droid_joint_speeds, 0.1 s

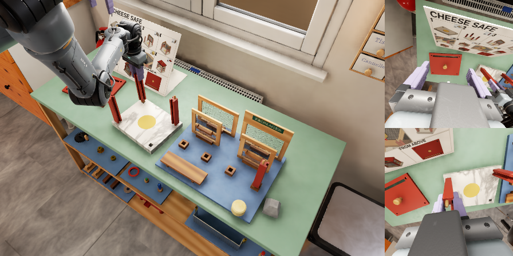R joints 12 -9 -29 71 23 -86 13, 454 -24 185, -1 0 -100, -9 -100 0, 23. L joints 30 -2 11 74 -29 -106 19, 587 259 341, 0 0 -100, 0 -100 0, 94. Torso joints 786. Base. Camera -177 -714 978, 52 34 -79, 55 -84 0

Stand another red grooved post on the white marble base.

[0.02, -0.03, 0.03, -0.09, -0.02, 0.07, 0.00, 1.00, 0.00, 0.00, 0.00, 0.00, 0.00, 0.00, 0.00, 0.00, 0.000, 0.000, 0.000, 0.00]
